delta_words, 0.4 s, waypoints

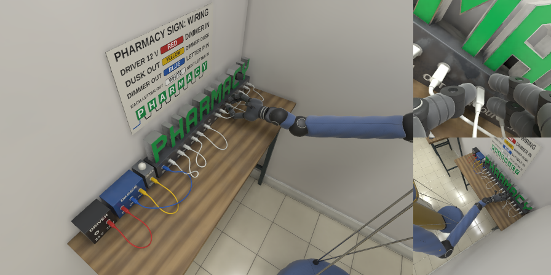R 130 725 932, -72 25 65, 43 -57 70, 13, tips 0 -18 177, 15 17 178, -15 17 178. Base. Camera 1608, 1 72 69, 100 -1 0

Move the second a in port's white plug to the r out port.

R left 6 down 9 away 3t500499500i500500501m500501501
